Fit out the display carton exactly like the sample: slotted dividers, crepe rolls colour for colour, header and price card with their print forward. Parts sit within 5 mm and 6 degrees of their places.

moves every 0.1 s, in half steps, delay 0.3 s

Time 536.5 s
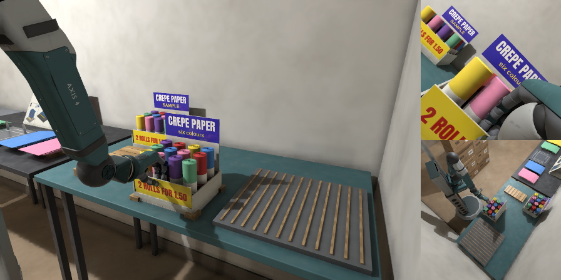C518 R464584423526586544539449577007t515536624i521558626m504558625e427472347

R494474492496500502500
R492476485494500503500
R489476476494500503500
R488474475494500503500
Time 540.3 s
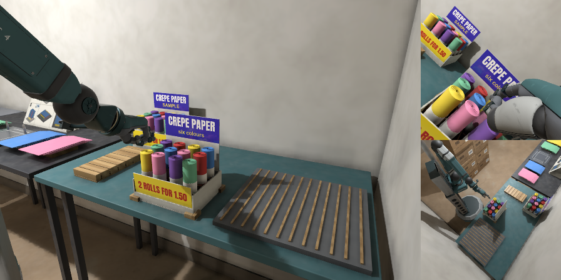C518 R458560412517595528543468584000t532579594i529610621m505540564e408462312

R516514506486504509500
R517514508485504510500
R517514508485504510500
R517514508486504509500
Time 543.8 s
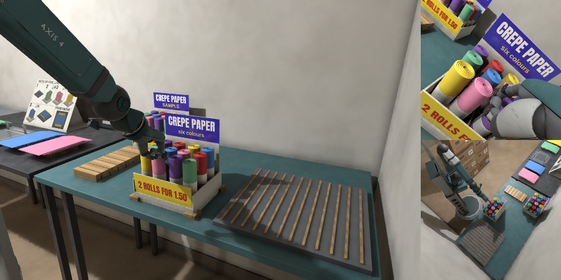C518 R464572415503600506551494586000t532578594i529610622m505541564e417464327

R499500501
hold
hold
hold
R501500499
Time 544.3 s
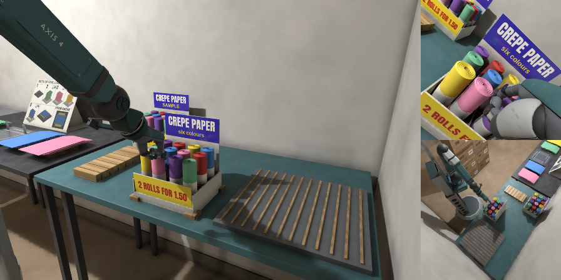C518 R463572415503600506551494586000t532578594i529610622m505541564e417464327

hold
R503500500
R503498500
R503498497
hold
R503500497
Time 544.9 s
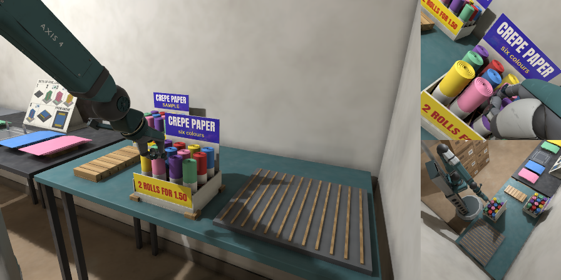C518 R464572415503600506551494586000t532578594i529610622m505541564e417464327

R503502497500500500500
R503500497
hold
R500500497
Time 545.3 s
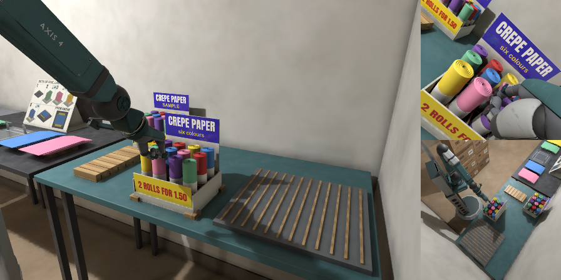C518 R464571415503600506551494586000t532578594i529610622m505541564e417464327

R497500492500500500500
R494500489
R494500486
hold
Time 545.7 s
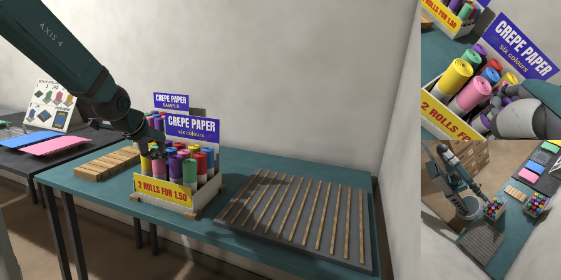C518 R464572414503600506551494586000t532578594i529610622m505541564e417464327

hold
R500500500
hold
R499500499
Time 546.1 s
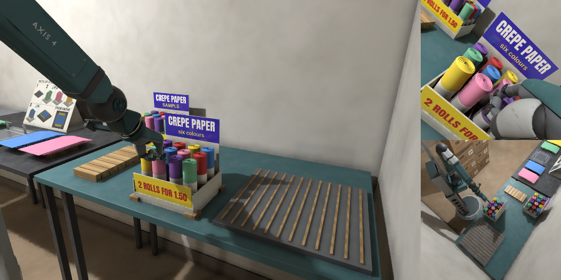C518 R463572412503600506551493586000t532578594i529610622m505541564e416464325

R495500493
R492502485
R489502479497500500500
R488502475496500502500
R488506475
R489512479497502503500
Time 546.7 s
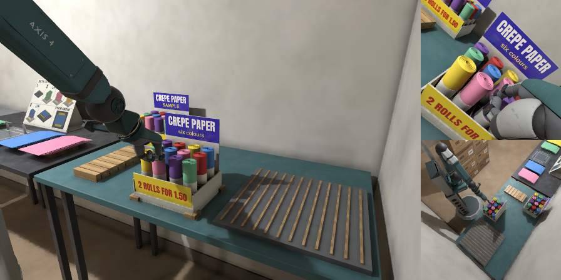C518 R462572410503600506551493586000t532578594i529610622m505541564e415463323

R491518483
R494522489496500502500
R497530492
R500536494496500502500
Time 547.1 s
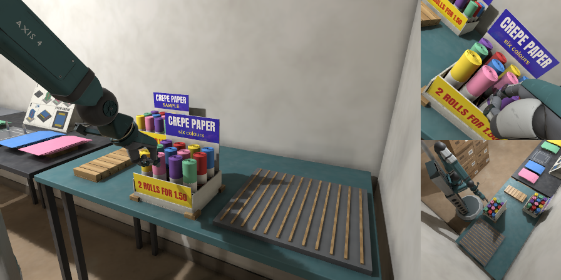C518 R460573405502600503552496586000t532578594i529610622m505541564e413463321

R501538499
R501532501499500501500
R500524500499500501500
R500518500
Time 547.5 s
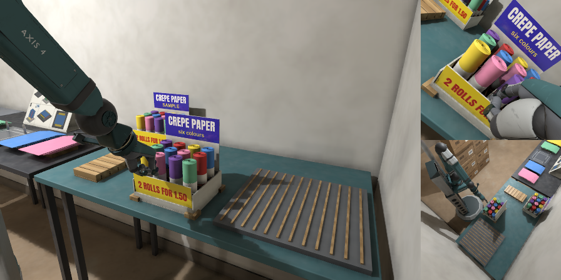C518 R459579403501600501552499586000t532578594i529610622m505541564e415463324

R500510500
hold
hold
hold
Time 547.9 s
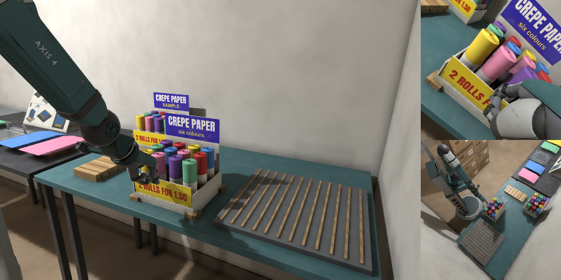C518 R459585403500600500552500586000t532578594i529610622m505541564e418464328

R500500503
R503500506
R505500510
R505500507
R503500506
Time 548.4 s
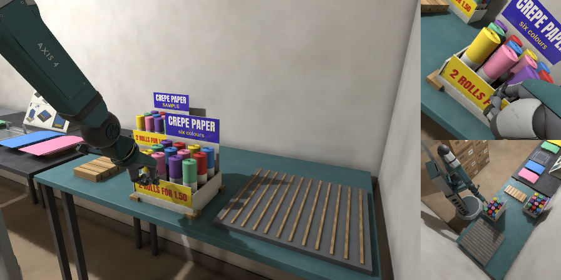C518 R459585404500600500552500586000t532578594i529610622m505541564e418465329

R502500504
R502500504
R502500504
R504502504
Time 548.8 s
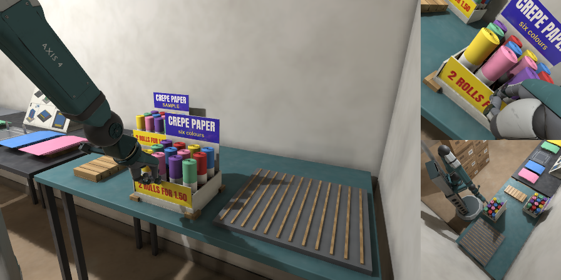C518 R460585405500600500552500586000t532578594i529610622m505541564e419465330

R504500504
R502500504
hold
hold
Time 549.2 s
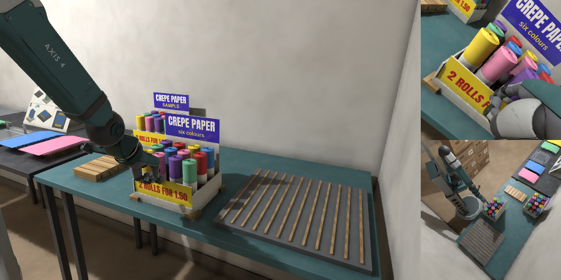C518 R460585406500600500552500586000t532578594i529610622m505541564e419465331

R500498500
R500496497
R497492494
R497488494
R498484496
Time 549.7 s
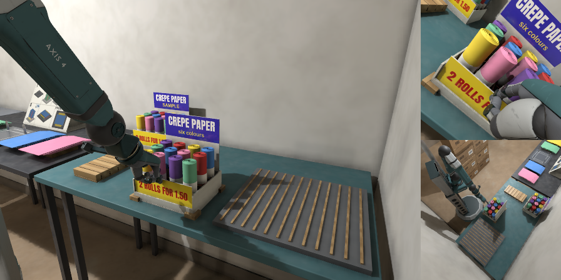C518 R460585406500600500552500586000t532578594i529610622m505541564e419465331

R500476500501500499500
R501470501
R500468503504500498500
R500472506
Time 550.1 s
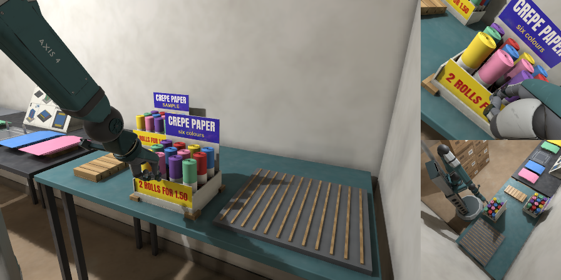C518 R460582405500600500552500586000t532578594i529610622m505541564e418465329

R505476510
R506480514501500499500
R509484519503500497500
R511488524
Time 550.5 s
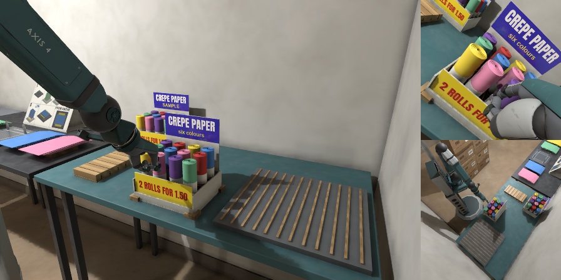C518 R460576406501600502552497586000t532578594i529610622m505541564e415464324

R512494525501500499500
R512496525501500499500
R511496521
R508498515501500499500
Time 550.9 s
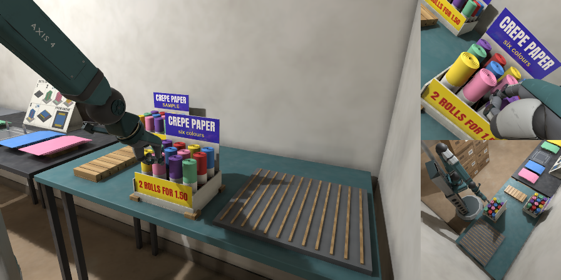C518 R462573411502600504551496586000t532578594i529610622m505541564e416464325

R503498508
hold
hold
hold
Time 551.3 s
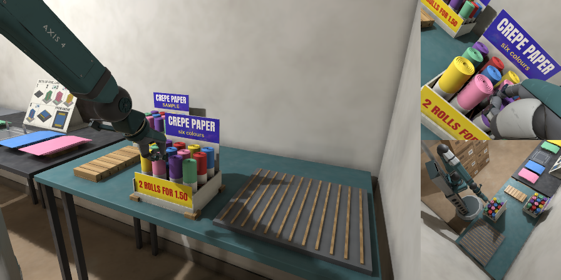C518 R464573415503600505551495586000t532578594i529610622m505541564e417464328

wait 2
R497498500
hold
R496498502500500500500
hold
R496498502
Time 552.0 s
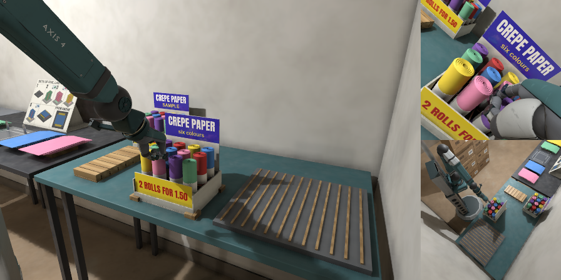C518 R464572415503600505551494586000t532578594i529610622m505541564e417464328

R496498502
R496498502500500500500
R497498503
R497498503
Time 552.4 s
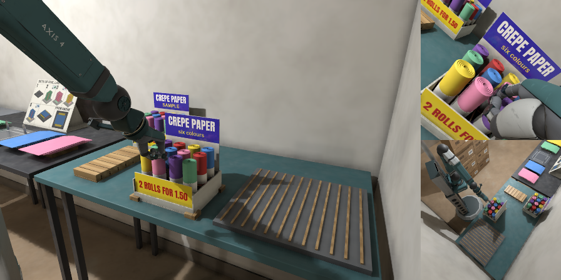C518 R463572415503600505551494586000t532578594i529610622m505541564e417464327

R497498503500500500500
hold
R497498500
R497498500
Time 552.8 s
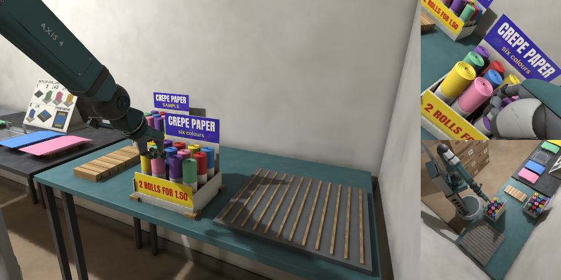C518 R463571415502600505551494586000t532578594i529610622m505541564e417464327

hold
hold
hold
hold
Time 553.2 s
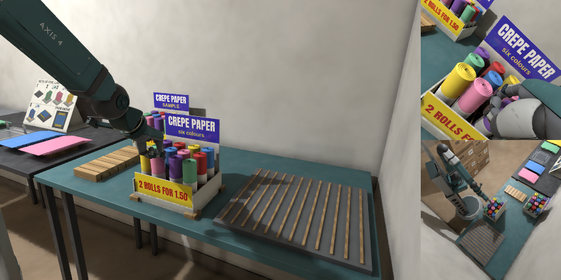C518 R462571416502600505550494586000t532578594i529610622m505541564e417464327

hold
R503502500
R504502498
R504500498
R504500498
R504500498
R504500498
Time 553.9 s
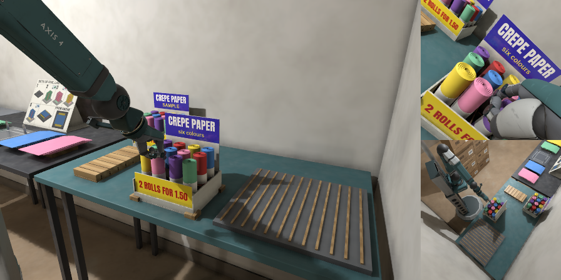C518 R463571415502600505551494586000t532578594i529610622m505541564e417464327

R503500497
R503502497
R504500498501500499500
R503494497
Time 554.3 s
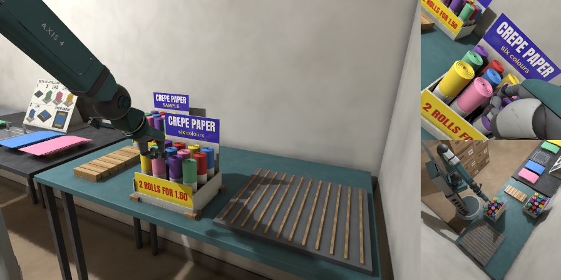C518 R464571415503600505551494586000t532578594i529610622m505541564e417464327

R500486497500500500500
R500480497
R500474497
R500470497
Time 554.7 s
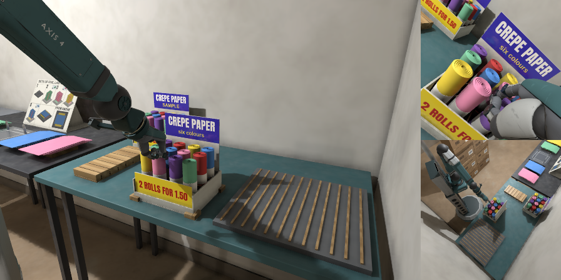C518 R464571415503600506551493586000t532578594i529610622m505541564e417464327

R498468496
R497472497
R499476499
R499482499
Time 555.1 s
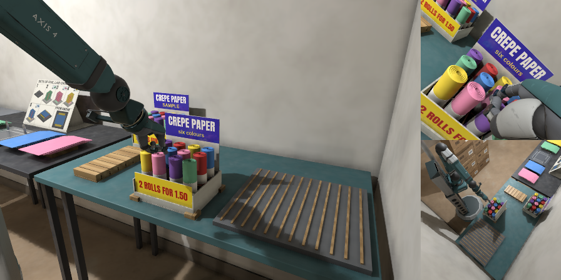C518 R464566414503600505551494586000t532578594i529610622m505541564e415463323

R497484500
hold
hold
hold
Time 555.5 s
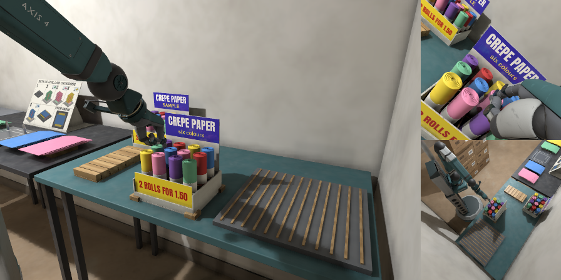C518 R464561414503600505551494586000t532578594i529610622m505541564e413463320

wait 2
Rt500494508i498500500
Rt497472524i493498501m500500503
Rt491444531i491497502m501502507
Rt487421521i492496502m501501507
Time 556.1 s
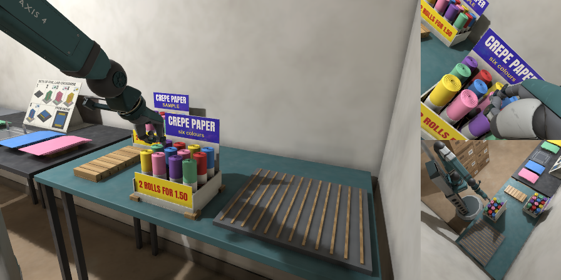C518 R463560414503600505551494586000t532578594i529610622m505541564e412463319

Rt487440509i493497501m501501506
Rt490460498m500502505
Rt494482496m500502503
hold
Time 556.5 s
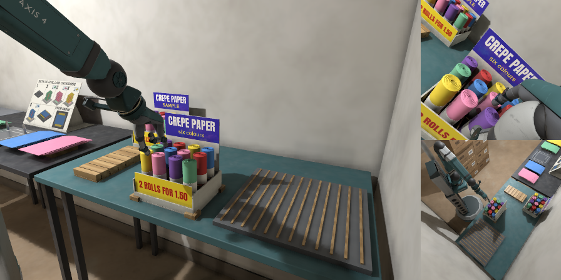C518 R463560414503600505551494586030t526529626i520608623m506542570e412463319

hold
hold
hold
hold
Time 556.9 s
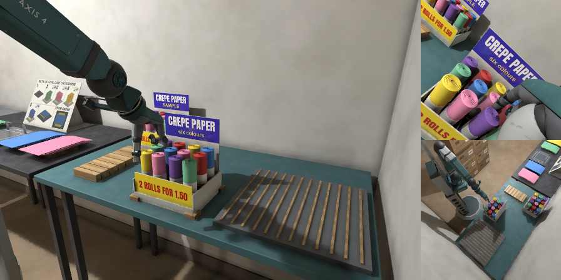C518 R463560414503600505551494586070t516489623i516606623m506543574e412463319

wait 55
Rt500503501i499495502
R500500506497496497500t500502501i500498501
R499500510497490494500t500505502i500495502
R498500517495484490500i500497501
R497500521495480487500t500507501i500495501
R498500526494478486500i500496500
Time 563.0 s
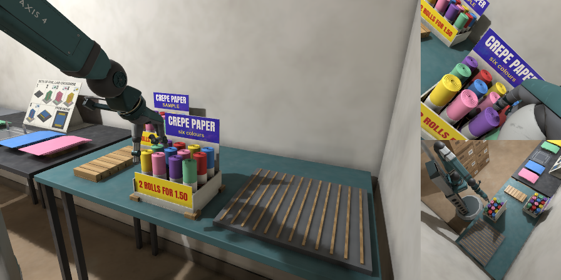C518 R464560414504600505550494586069t515489623i515604624m506543574e413463320

R497500527494476486500i500495500
R495500528492476485500t500503500i500496500
R497500530492476485500t500509500i500491500
R498502528494476483500i500496500
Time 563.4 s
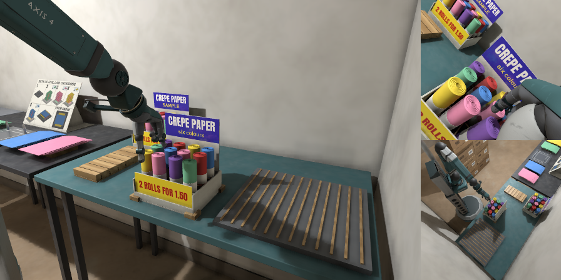C518 R464560418511599502537494593059t515496625i516598626m506543574e414463323

R495502528495476485500t500509500i500492500
R495502528495476485500t500507500i500496500
R495500528495476485500t500507500i500491500
R497504527494478486500t500500499i500499500
